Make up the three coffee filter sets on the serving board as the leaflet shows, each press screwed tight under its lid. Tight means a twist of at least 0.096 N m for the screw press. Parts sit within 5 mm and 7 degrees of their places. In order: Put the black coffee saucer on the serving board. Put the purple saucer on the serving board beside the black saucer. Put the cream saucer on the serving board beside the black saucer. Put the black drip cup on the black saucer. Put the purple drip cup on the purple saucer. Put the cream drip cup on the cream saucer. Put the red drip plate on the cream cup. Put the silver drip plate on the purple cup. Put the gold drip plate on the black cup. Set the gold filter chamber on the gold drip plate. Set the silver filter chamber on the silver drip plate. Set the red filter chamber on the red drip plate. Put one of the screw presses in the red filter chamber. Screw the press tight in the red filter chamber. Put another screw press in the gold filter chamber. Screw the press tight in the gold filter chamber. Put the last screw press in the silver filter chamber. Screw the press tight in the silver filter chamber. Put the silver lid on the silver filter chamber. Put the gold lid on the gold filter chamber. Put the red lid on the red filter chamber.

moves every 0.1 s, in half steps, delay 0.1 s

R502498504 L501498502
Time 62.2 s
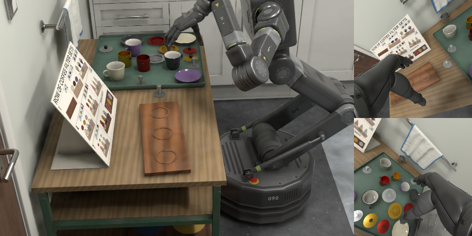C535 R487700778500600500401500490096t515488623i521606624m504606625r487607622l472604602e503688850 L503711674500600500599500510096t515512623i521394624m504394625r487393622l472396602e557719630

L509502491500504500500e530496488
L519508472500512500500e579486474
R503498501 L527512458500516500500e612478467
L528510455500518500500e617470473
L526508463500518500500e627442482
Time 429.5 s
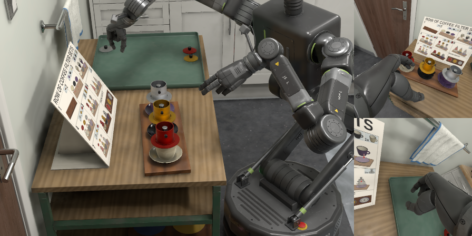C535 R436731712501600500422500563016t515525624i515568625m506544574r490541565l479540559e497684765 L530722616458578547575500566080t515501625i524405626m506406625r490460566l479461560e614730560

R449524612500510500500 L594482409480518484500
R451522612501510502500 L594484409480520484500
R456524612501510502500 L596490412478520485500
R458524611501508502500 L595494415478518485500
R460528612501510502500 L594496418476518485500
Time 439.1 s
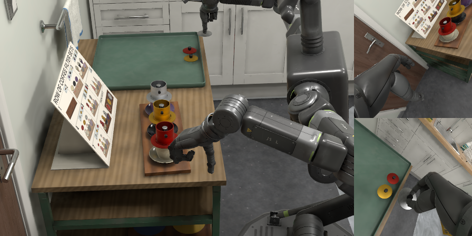C535 R522739765500600499496501600004t516532624i516558625m506545562r489543556l478542551e602699743 L508719515500600501587501450080t515501625i524405626m506406625r490460566l479461560e598688472

R417474426500492500500
R411474414500490500500
R414476408500490500500e412464472
R421476404500492500500e416466470
R428474405500492500500e420466466
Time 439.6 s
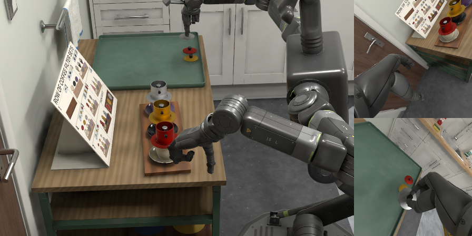C535 R502733745500600500489500599004t516532624i516557625m506545562r489543556l478542551e582692738 L507719514500600500587500450080t515501625i524405626m506406625r490460566l479461560e598688472

R434474399500490500500e420472461
R438474393500490500500e423474458
R443474390500490500500e428476455
R445472389498490501500e427474448
R450476386498490501500e429478445
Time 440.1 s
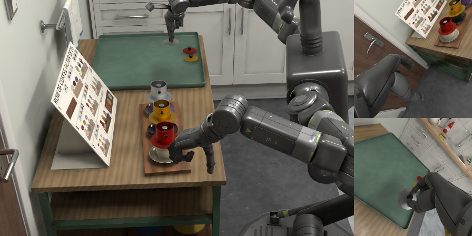C535 R487727720501600500481500598004t516532624i516557625m506545562r489543556l478542551e564685728 L507719514500600501587500450080t515501625i524405626m506406625r490460566l479461560e598688472

R454480380498490501500e430476438
R458484375500490500500e434464429
R465484376501492502500e444456426
R477488376501492502500e452454424
R487494378498490501500e459464429
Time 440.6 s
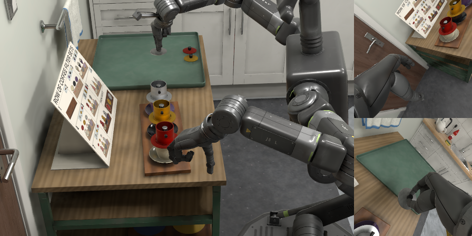C535 R478724690500600500474500597004t516532624i516557625m506545562r489543556l478542551e549677711 L507720514500600501587500450080t515501625i524405626m506406625r490460566l479461560e598688472

R495502380498490501500e465462426
R502508385498490501500t500512496i501491497e467472429
R510520397500492500500
R513530411500492500500
R513542441500494500500
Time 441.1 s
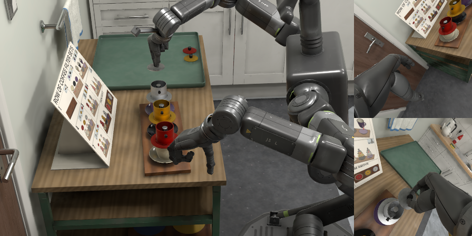C535 R478727664500600500467500595004t515533624i516558625m506545562r489543556l478542551e541672696 L507720514500600501587500450080t515501625i524405626m506406625r490460566l479461560e598688472

R513546466498494501500
R509532488
Rt501510497i502489497
hold
R503498501499500498500
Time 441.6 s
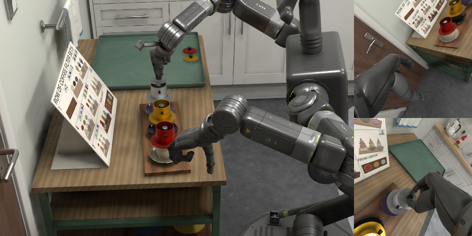C535 R479734659500600500465500594004t515533624i516558626m507545562r489543556l478542551e539675695 L507720514500600501587500450080t515501625i524405626m506406625r490460566l479461560e598688472

hold
hold
R501508506509500504500
R500518509515500508500
R501522506513500507500
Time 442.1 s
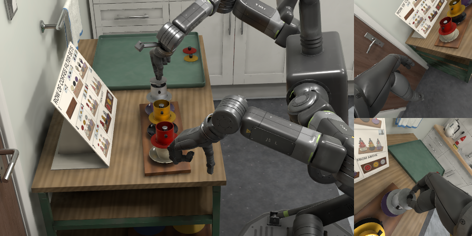C535 R479736660498600504465495594004t515533624i516558626m507545562r489543556l478542551e539676694 L507720514500600501587500450080t515501625i524405626m506406625r490460566l479461560e598688472

R499516503
R501510502501500502500e499496494
R501506502e499496494
hold
hold
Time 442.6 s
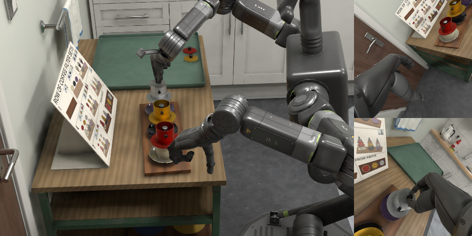C535 R479738660496600507465492593004t515533623i516558626m507545562r489543556l478542551e538676693 L508720514500600501587500450080t515501625i524405626m506406625r490460566l479461560e598688472

hold
hold
R503496501
R503490501t502510497
R505490502
R506494503
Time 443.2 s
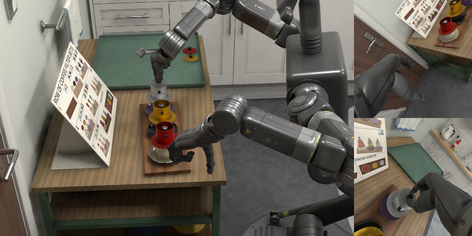C535 R479737660497600507465493593004t516533624i516558626m507545562r489543556l478542551e538675693 L507720514500600501587500450080t515501625i524405626m506406625r490460566l479461560e598688472

R508500502
R506504503
R504506503
R502506504
hold
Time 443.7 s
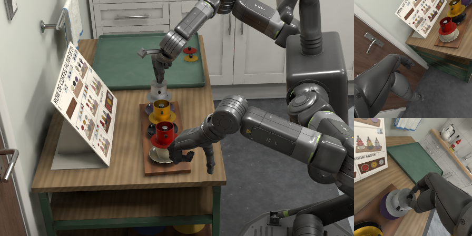C535 R480739660497600507465493593004t516533624i516558626m507545562r489543556l478542551e538676694 L507720514500600501587500450080t515501625i524405626m506406625r490460566l479461560e598688472

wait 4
R504498503
R505498504
hold
hold
hold
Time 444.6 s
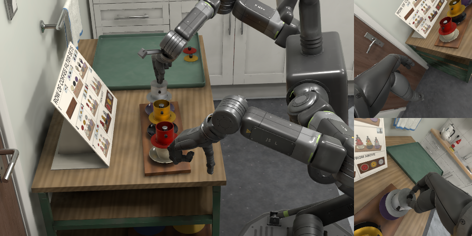C535 R480739661497600507465493593004t516533624i516558626m507545562r489543556l478542551e539676694 L507720514500600501587500450080t515501625i524405626m506406625r490460566l479461560e598688472

Rt501507498i501491497
R501498502500502500500t500502499i500497499
Rt500499500i500501500
R503498501500500500500t500499500i500502500
R503498501t500499500i500502500
R503494501500500500500t500498500i500502500
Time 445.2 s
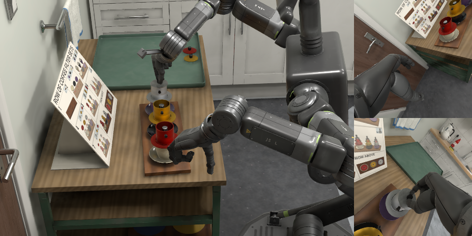C535 R480739661497600507465492593007t516531624i516560626m507545562r489543556l478542551e539676694 L507720514500600501587500450080t515501625i524405626m506406625r490460566l479461560e598688472

R504476503t500494500i499507500m500500502r500499501l500499501
R505452509t500493501i499508500r501497503
R512436539498500501500t499495501m500499507r500498506l501498505e534458525
R523436572t500499500m500497506r500499504l501499504e554448546
R530452602497500499500t500501500m500499507r500500503l501498504e567460570
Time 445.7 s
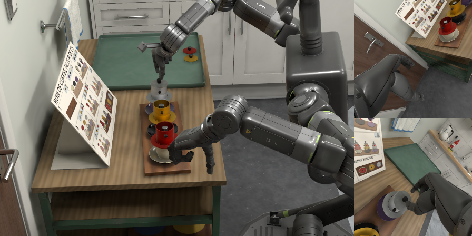C535 R481730665497600506466493594017t515524625i515568626m507544567r490540560l478540554e544669698 L507720514500600501587500450080t515501625i524405626m506406625r490460566l479461560e598688472

R532472614t500501500m500501504r500500502l501499503e565486579
R532490619m500501504r500500502e562506582
R532504614499500498500r500500502e563516580
R531514613497500499500r500500502l500500502e567522578
R532520614497500499500r500500502e566536576
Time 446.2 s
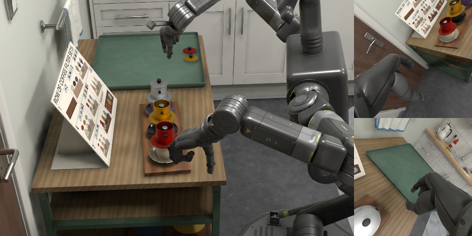C535 R489727694498600505465495594016t515525624i515569626m507544573r490540564l479539558e560670717 L507720514500600501587500450080t515501625i524405626m506406625r490460566l479461560e598688472

R534522618r500500502
R536526622499500498500
R534526622m500500501
R531528622499500498500e572538550
R531534617e566540542
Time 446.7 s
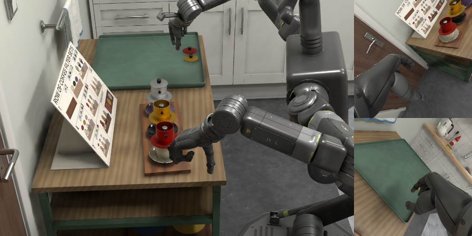C535 R497733722499600503465497594016t515525624i515569626m507543574r490540566l479539559e577680733 L507719514500600501587501450080t515501625i524405626m506406625r490460566l479461560e598688472

R530538611497500499500e560544536
R531542608
R530540611
R528542607500500500500
R529548605
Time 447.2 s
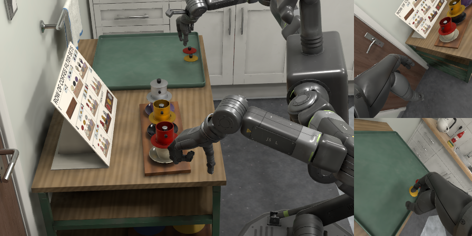C535 R504743749500600501465499594016t515525624i515569626m507543574r490540566l479539559e591691740 L508719514500600501587500450080t515501625i524405626m506406625r490460566l479461560e598688472

R532556601
R531560597500500500500
R525564584497500499500
R518564567
R511560546
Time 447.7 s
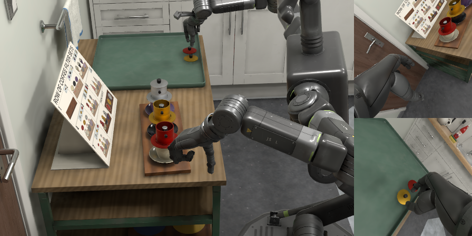C535 R510758770501600499465501594016t515525624i515569626m507543574r490540566l479539559e598699742 L508719515500600501587501450080t515501625i524405626m506406625r490460566l479461560e598688472

R507550526
R503530510
R501512502
hold
hold
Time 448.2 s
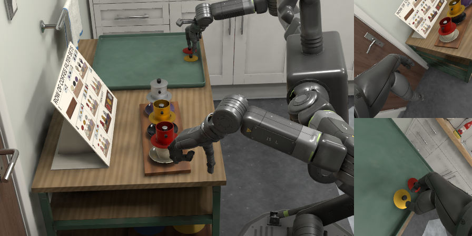C535 R511765774500600500465500594016t515525624i515569626m507543574r490540566l479539559e597700742 L508719514500600501587500450080t515501625i524405626m506406625r490460566l479461560e598688472

hold
hold
R498498496
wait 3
R497514499
R497528499
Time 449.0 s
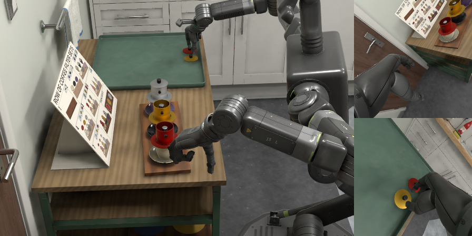C535 R511765773500600500465500594016t515525624i515569626m507543574r490540566l479539559e597700742 L508719514500600501587500450080t515501625i524405626m506406625r490460566l479461560e598688472

R499534498
R500526500
R500518500
R501512502t500503500i500495500
R502508499t499505500i500493500
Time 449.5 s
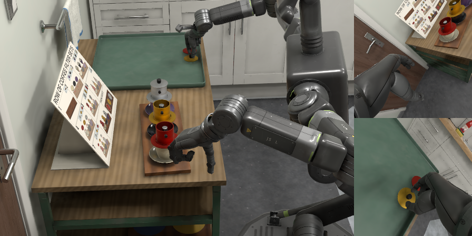C535 R510771773500600500465500594016t515525624i515569626m507543574r490540566l479539559e595701742 L508719514500600501587500450080t515501625i524405626m506406625r490460566l479461560e598688472

R503504501i500493500
Rt500505500i501492500
Rt500504500i501493500
Rt500505500i501492500
Rt500501500i500496499
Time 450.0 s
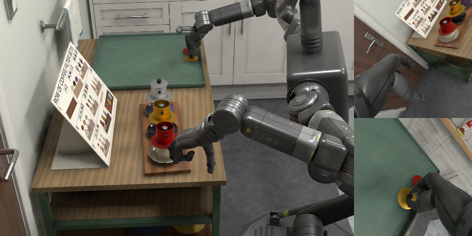C535 R511772773500600500465500594005t515531625i516559627m507543574r490540566l479539559e595702742 L508719514500600501587500450080t515501625i524405626m506406625r490460566l479461560e598688472

Rt501506498i501492497m500500499r500500499
Rt501510496i502489495m500500497r500500497l501501498
Rt501513495i502488495
R499488498t501513496m500500497r500500497l501501497
R498468496i502488496m500500497r500500497
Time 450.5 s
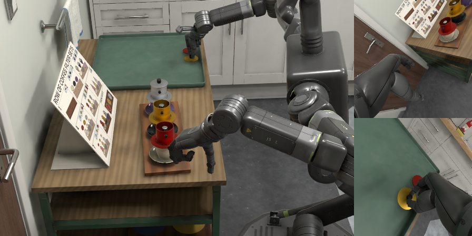C535 R511772773500600500465500594003t515532624i516557626m507544571r490540563l479539557e595702742 L508719514500600501587500450080t515501625i524405626m506406625r490460566l479461560e598688472

R493444483m500500497l500500498
R491428462500498500500m500500497r500500497l500500498
R488422436500496500500
R487428416500494500500t502512497m500500497r500501497l500501498
R485434404500494500500
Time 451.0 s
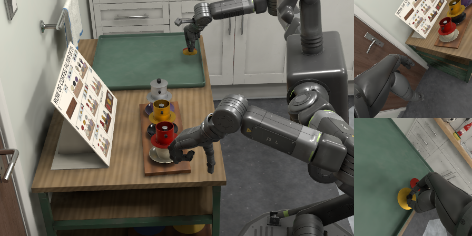C535 R509758765500600500463500593003t515532624i516557626m507544568r490540560l479540554e597699742 L508719514500600501587500450080t515501625i524405626m506406625r490460566l479461560e598688472

R481438397499494498500m500500497r500501498l500501498
R478442396499494498500e469470489
R476448392499494498500m500500497r500501498l500501498e459464488
R474454389500494500500e453464484
R473460387500494500500e443462478
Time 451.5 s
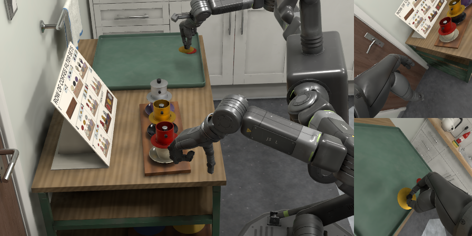C535 R503744738500600500458500591003t515532624i516557626m507544563r490542556l478541551e589693740 L508719514500600501587500450080t515501625i524405626m506406625r490460566l479461560e598688472

R472462385500494500500m500501499r499502499
R477462385497494499500
R480462386497494499500
R480464386e433460459
R480468386500494500500e431458453
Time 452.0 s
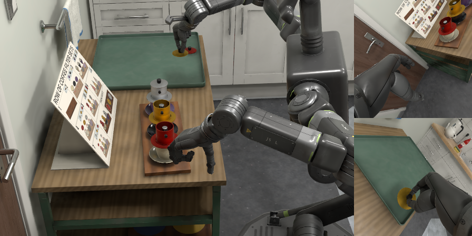C535 R498736713500600500455500589004t515532624i516557626m507545562r490543556l478542551e575684733 L508719514500600501587500450080t515501625i524405626m506406625r490460566l479461560e598688472

R480470383500494500500
R483472384500494500500
R486474385499494498500
R485476383499494498500e434468433
R481478381498494501500e434468424
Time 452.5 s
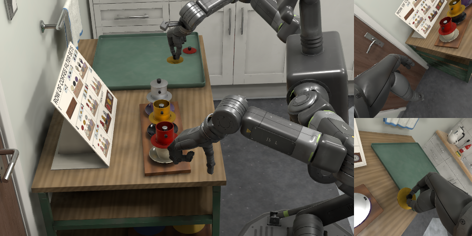C535 R494729685500600500451500587004t515532624i516557626m507545562r490543556l478542551e558676719 L507719514500600501587500450080t515501625i524405626m506406625r490460566l479461560e598688472

R480480382498494501500e435472417
R480484382e438478415
R480488383500494500500e448470408
R480488383500494500500e455466399
R481490385500494500500e459474399
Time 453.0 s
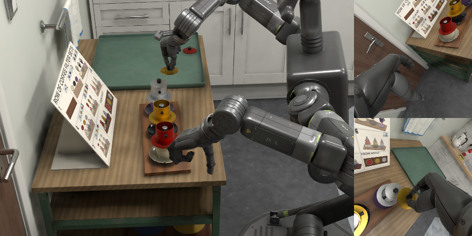C535 R489726656501600500447500585004t515532624i516557626m507545562r490543556l478542551e544669698 L507720514500600501587500450080t515501625i524405626m506406625r490460566l479461560e598688472

R480494386498494501500e461486398
R481506392498494501500
R480520408
R486532432498496501500
R492540456
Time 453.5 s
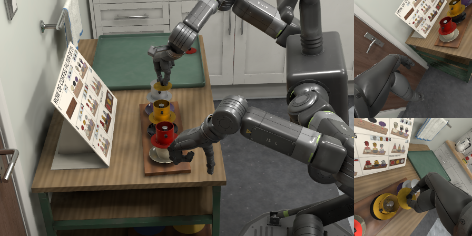C535 R483728629501600500443500582004t515532624i516557626m507545562r490543556l478542551e536669677 L507720514500600501587500450080t515501625i524405626m506406625r490460566l479461560e598688472

R498534479
R500518491
R502504499
R503498501500498500500
hold
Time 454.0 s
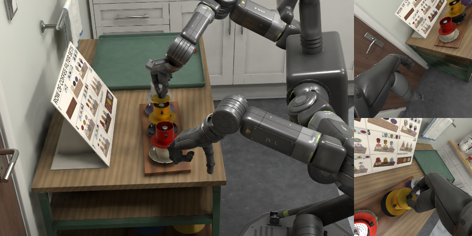C535 R482733626500600500442500582004t515532624i516557626m507545562r490543556l478542551e534672675 L507720514500600501587500450080t515501625i524405626m506406625r490460566l479461560e598688472

hold
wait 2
R502498504
R505496504
hold
hold
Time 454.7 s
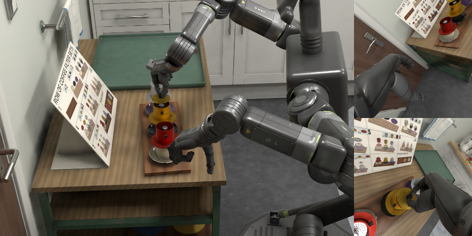C535 R483733627500600500442500581004t515532624i516557626m507545562r490543556l478542551e534672675 L507720514500600501587500450080t515501625i524405626m506406625r490460566l479461560e598688472

R501498502
hold
R501500502
R502510504501500502500
R502520504
R502524504
R501518502
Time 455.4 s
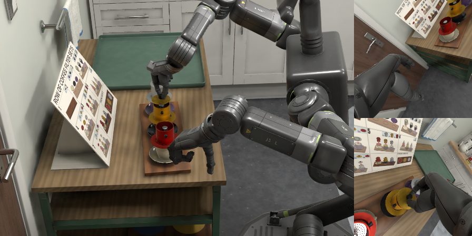C535 R483736627500600500442500581004t515532624i516557626m507545562r490543556l478542551e534674675 L507720514500600501587500450080t515501625i524405626m506406625r490460566l479461560e598688472

R503514501
R501508502
hold
hold
hold
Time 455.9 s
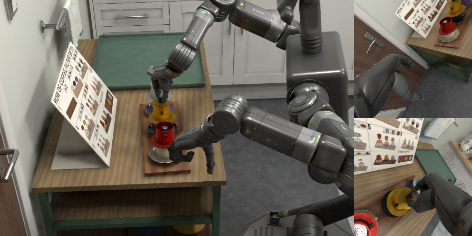C535 R482738627500600500442500581004t515532624i516557626m507545562r490543556l478542551e533675675 L507720514500600501587500450080t515501625i524405626m506406625r490460566l479461560e598688472

R504498503500502500500t501506498i501494498
Rt500501500i500499500
Rt500499500i500501500
R501500502t500498500i500502500
Rt500498500i500502500
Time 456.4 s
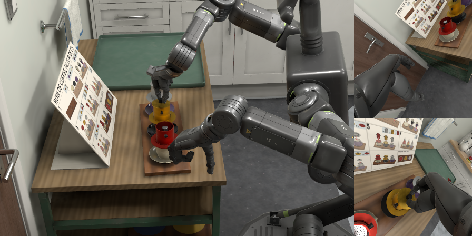C535 R483738627500600500443500582007t515530624i516559626m507545562r490543556l478542551e533675675 L507720514500600501587500450080t515501625i524405626m506406625r490460566l479461560e598688472

R501496502t500497500i499503500
R504476503t500493500i499510500m500499504r500498504l500499503
R505454509t500494500i499509499e514472504
R508440541t500497500m499499508r500498507l501498506e524464532
R514442577t500501500i500502500m499500505r500500504e532468564
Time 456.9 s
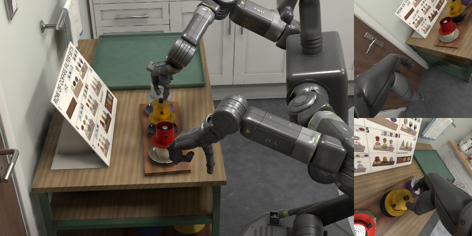C535 R483732629500600501443499582017t515524624i515568625m507544567r490541560l478540554e535671677 L507720514500600501587500450080t515501625i524405626m506406625r490460566l479461560e598688472

R521456607r500500504l500500503e541478594
R522470617m500500502l500500502e547484600
R522484622m500500502r500500502l500500502e549496601
R521492620m500500502r500500502e552504597
R522500622m500500502e557510594
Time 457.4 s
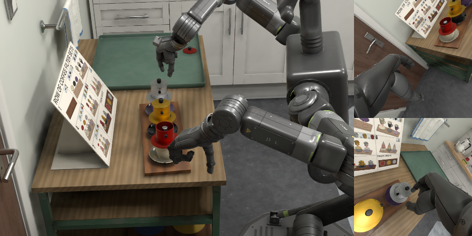C535 R488726659500600500442500582016t515526624i515569626m506543572r490541565l478540559e546668701 L507720514500600501587500450080t515501625i524405626m506406625r490460566l479461560e598688472

R521502623m500500502r500499501e563514591
R523506624m500500502e568518588
R524510621r500499501e569524581
R522510622e574528578
R522512625e576534573
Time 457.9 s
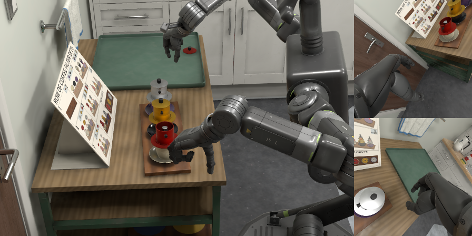C535 R493728688500600500442500582016t515526624i515569626m506543574r490540566l478540559e563673721 L507720514500600501587500450080t515501625i524405626m506406625r490460566l479461560e598688472

R520514621e573536563
R520516621500500500500e571538555
R520520621e572538550
R521522623
R520524621
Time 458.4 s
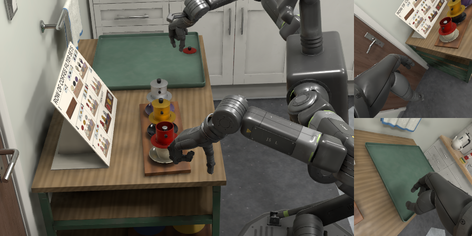C535 R497732714500600500442500582016t515526624i515569626m506543574r490540566l478540559e580682735 L508719514500600501587501450080t515501625i524405626m506406625r490460566l479461560e598688472

R519522619
R517526620
R517528620e552536520
R517528620e547530516
R517524620e542524511
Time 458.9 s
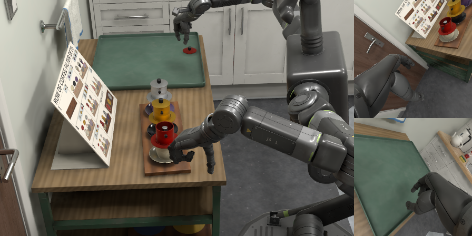C535 R501738743500600500442500582016t515526624i515569626m506543574r490540566l478540559e593692741 L508719514500600501587500450080t515501625i524405626m506406625r490460566l479461560e598688472

R518528618
R520536617
R519542612
R519544612
R518548609
